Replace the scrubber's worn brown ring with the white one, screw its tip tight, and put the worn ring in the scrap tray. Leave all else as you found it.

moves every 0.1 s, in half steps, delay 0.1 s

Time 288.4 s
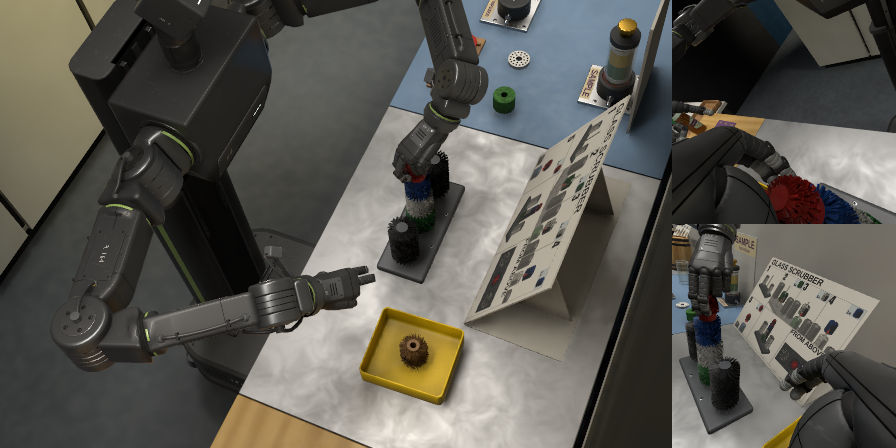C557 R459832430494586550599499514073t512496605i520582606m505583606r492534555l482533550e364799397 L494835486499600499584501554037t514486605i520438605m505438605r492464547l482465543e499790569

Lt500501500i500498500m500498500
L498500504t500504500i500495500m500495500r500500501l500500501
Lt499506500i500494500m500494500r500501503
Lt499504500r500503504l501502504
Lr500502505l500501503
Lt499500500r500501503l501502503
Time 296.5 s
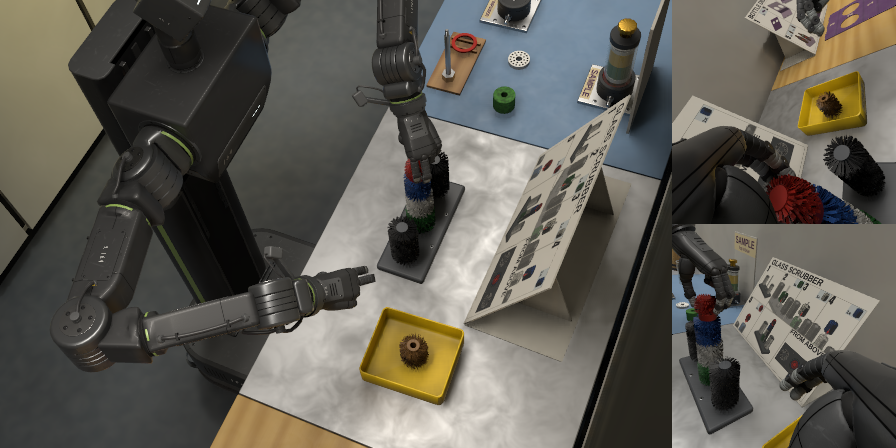C557 R458832430494586550599499514073t512496605i520582606m505583606r492534555l482533550e364799397 L494835487500600500474500597035t513484604i520438605m505437605r492465547l482465543e490767581

L499500502500550500500
L499500502500550500500
L499500502498550499500
L499498502498550499500
L499500502498550499500
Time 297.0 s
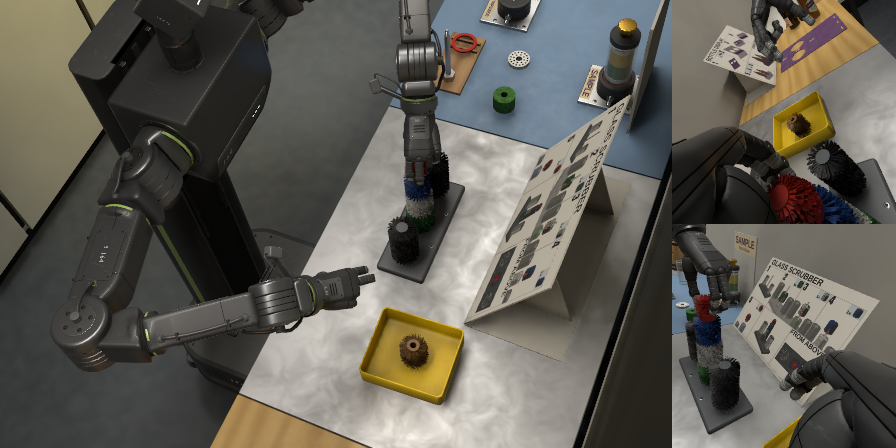C557 R459832430494586550599499513073t512496605i520582606m505583606r492534555l482533550e364799397 L494835487500600500508500600035t514484604i520438605m505437605r492465547l482465543e494776582

L499500502500550500500t500474492r500499500e516538487
L499500502500550500500
L497500503500550500500
L497500503500550500500
L497500503500550500500t499475492
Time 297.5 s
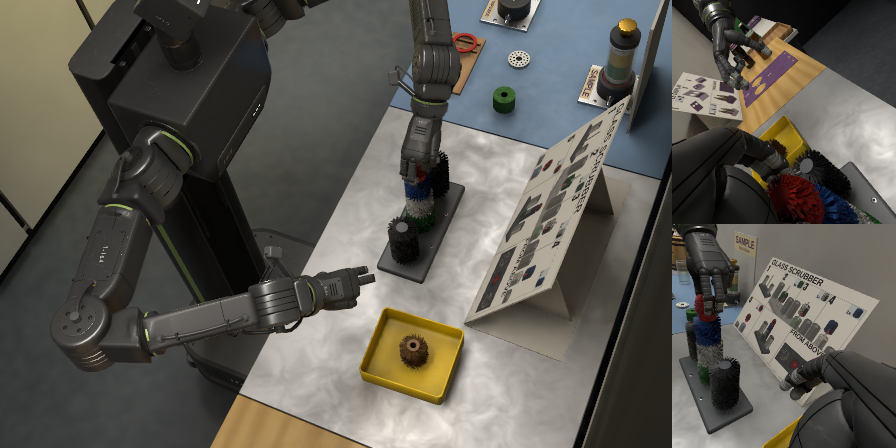C557 R458832430494586550599499514073t512496605i520582606m505583606r492534555l482533550e364798397 L494835487500600500541500591034t514484604i520438605m505437605r492464547l482465542e497784580

L498500504500550500500
L499500502500550500500e508518465
L499500502500550500500e506508461
L499500502500546500500
L499500502500540500500
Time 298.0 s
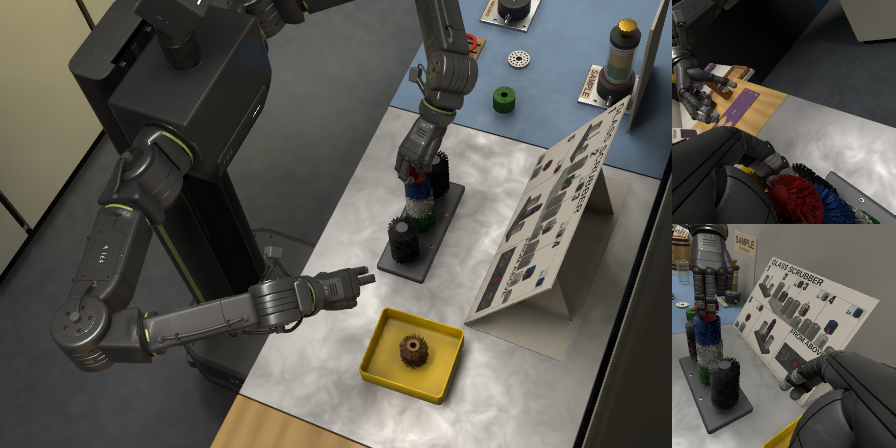C557 R458832430494586550599499513073t512496605i520582606m505583606r492534555l482533550e364799397 L494835487500600500570500572035t514484604i520438605m505437605r492464547l482465542e499789574

L499500502500532500500
L499500502500524500500
L499500502500516500500
hold
Lt498475493i499514497
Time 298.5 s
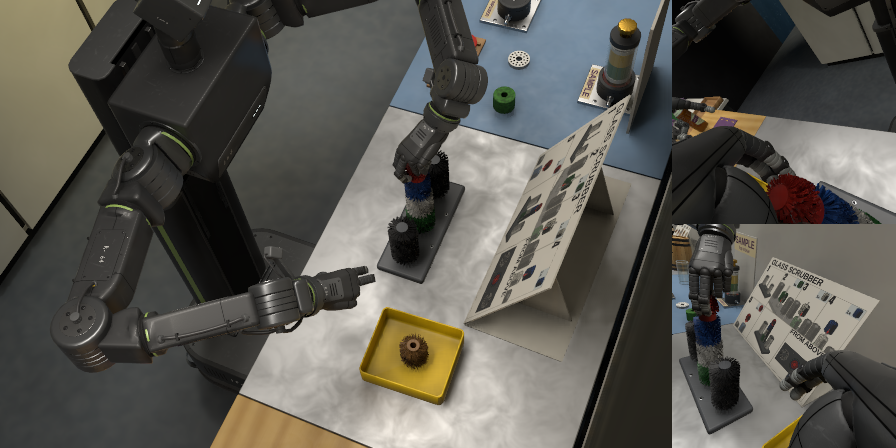C557 R458832430494586550599499514073t512496605i520582606m505583606r492534555l482533550e364799397 L494835486499600500583501555034t514484604i520438605m505438605r492464547l482465542e499790569

hold
hold
L499500502500504500500
L499500502500508500500
L499500502500512500500e499494487
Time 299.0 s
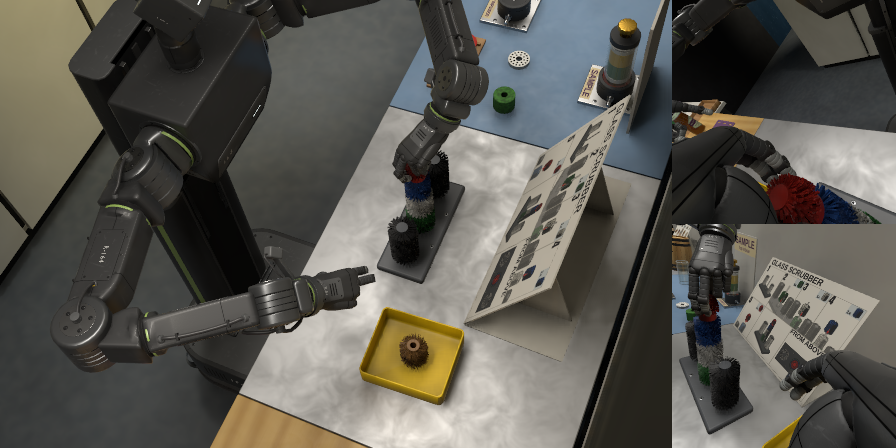C557 R458832430494586550599499514073t512496605i520582606m505583606r492534555l482533550e364799397 L494835486499600500584501554034t514484604i521438605m505438605r492464547l482465542e499790569

L499500502500514500500
L499500502501514498500
L499500502500514500500t497475493
L499500502498512499500
L499498502498512499500
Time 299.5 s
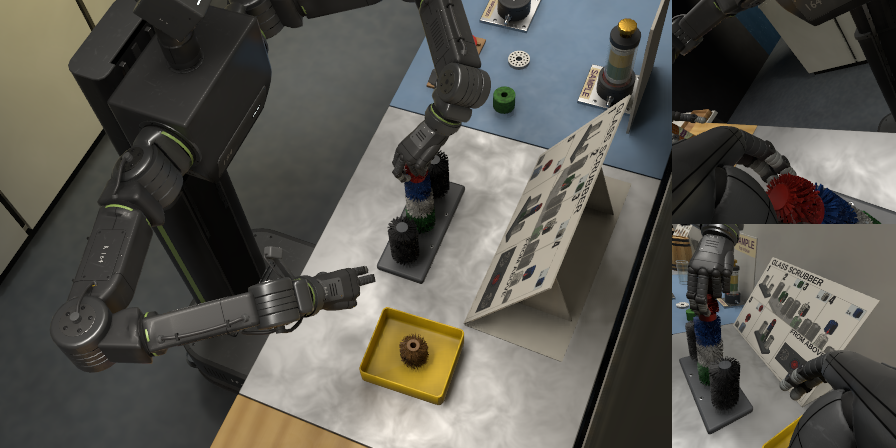C557 R458832430494586550599499514073t512496605i520582606m505583606r492534555l482533550e364799397 L494835486499600500588500547034t514484604i521438605m505438605r492464547l482465542e499789567

L499500502500514500500
L499500502500514500500e499492482
L499498502500514500500
L499498502500514500500
L499498502500514500500e496486483
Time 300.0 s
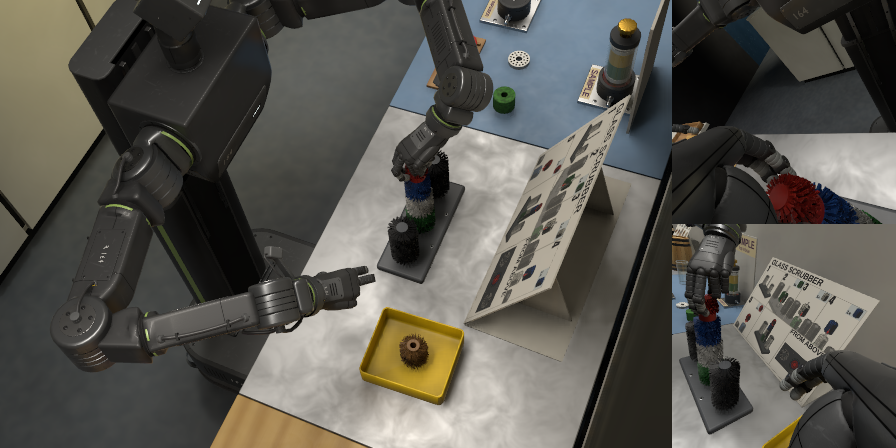C557 R458832430494586550599499514073t512496605i520582606m505583606r492534555l482533550e364799397 L494835486499600500592501539034t514484604i521438605m505438605r492464547l482465542e499789565

L499498502500512500500
hold
Lt496475492
hold
hold
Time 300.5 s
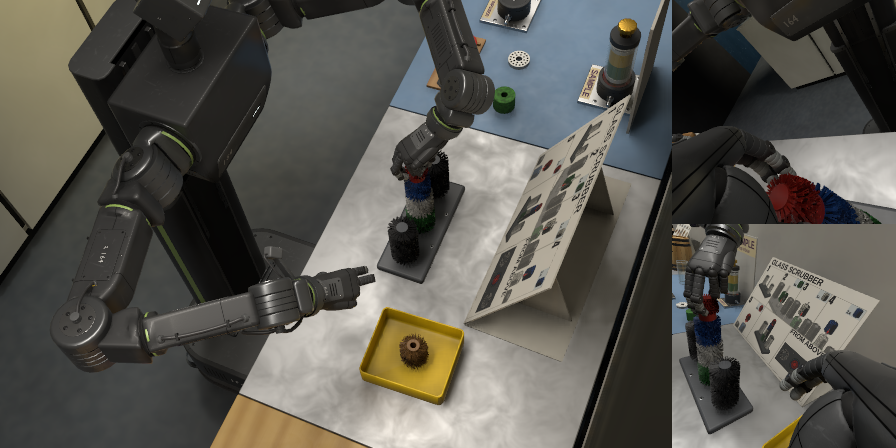C557 R458832430494586550599499514073t512496605i520582606m505583606r492534555l482533550e364799397 L494835486499600500594501533034t514484604i521438606m505438605r492464547l482465542e499787563

Lt497487498i499507499m500506499
Lt500501500i500501500m500501500
Li500499500m500499500
Lt500501500i500498500m500498500
Lt499501500i500498500m500498500
L498500504t499502500i500498500m500497500
Lt499507500i499494500m500493500r500500501l500501503
Lt499505500m500495500r500502505
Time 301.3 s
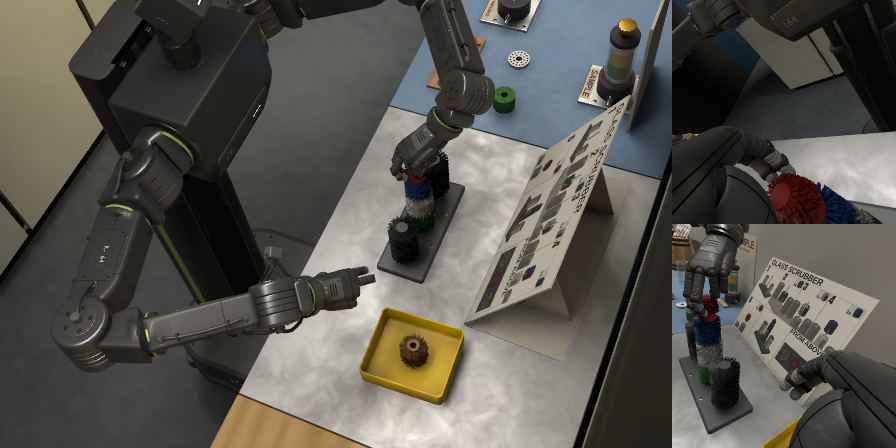C557 R459832430494586550599499514073t512496605i520582606m505583606r492534555l482533550e364799397 L494835486499600500595501532041t514488604i521434606m505434606r492464547l482465543e499787563

Li499496500r500501504l500502505
Ll500501503
Lt499500500r500500502
L498498504500502500500l500500501e498494495
L498498504500496500500r500500502l501500501
L497498503500484500500r500500502l501500501
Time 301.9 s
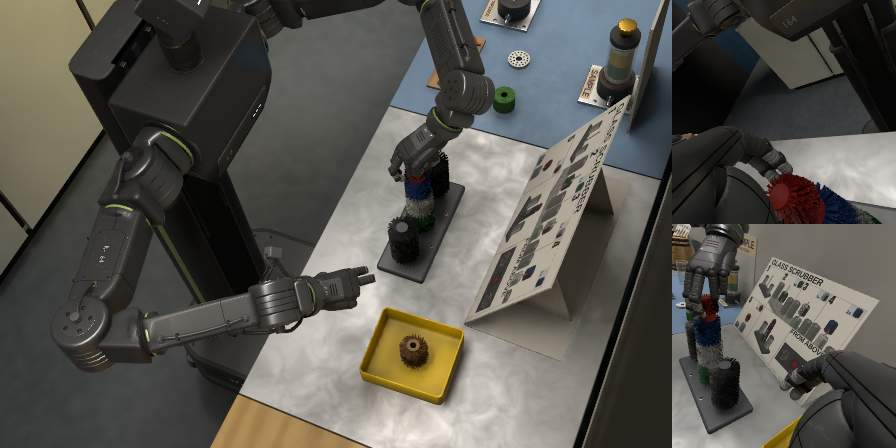C557 R459832430494586550599499514073t512496605i520582606m505583606r492534555l482533550e364799397 L494835486499600500595501532050t513492604i520429606m505430606r492466552l482467547e499787563

L497498503500466500500l500500501
L498498504500448500500r500500502l500500502
L498500504500428500500e494480556
L498498504498410499500r500501501
L498498504498404499500e481456566
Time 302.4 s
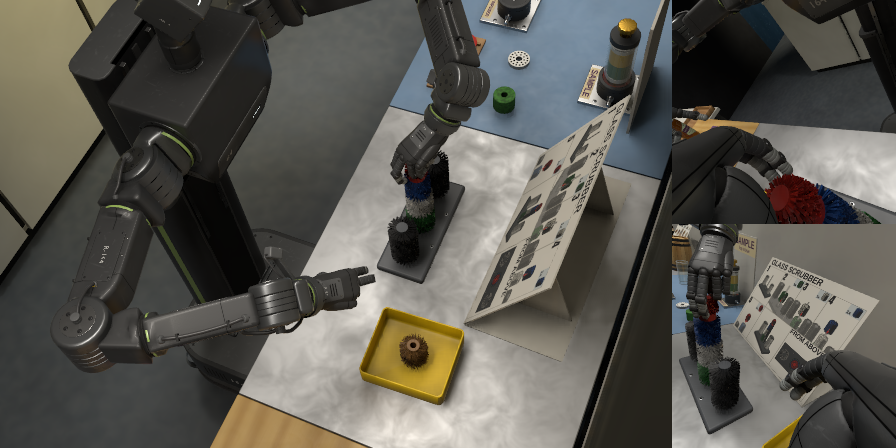C557 R459832430494586550599499514073t512496605i520582606m505583606r492534555l482533550e364799397 L494835486500600501584500554050t513492604i520429606m505430606r492466555l482467550e498785568

L498498504498408499500
L498496504497422501500
L498498504497440501500
L497498501497458501500
hold
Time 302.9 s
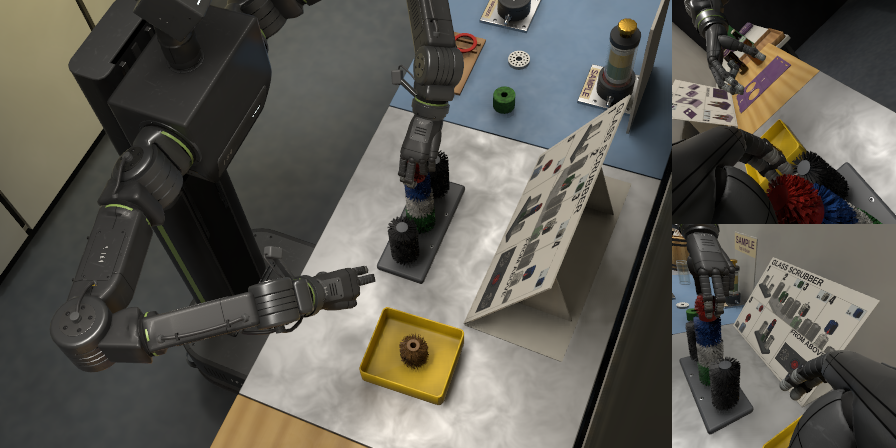C557 R458832430494586550599499514073t512496605i520582606m505583606r492534555l482533550e364799397 L494835487500600500540500592050t513492604i520429606m505430606r492467555l482467550e494776579

hold
L498498504
hold
hold
Lt500497500i500501500m500503500
Lt500495500i500503500m500505500
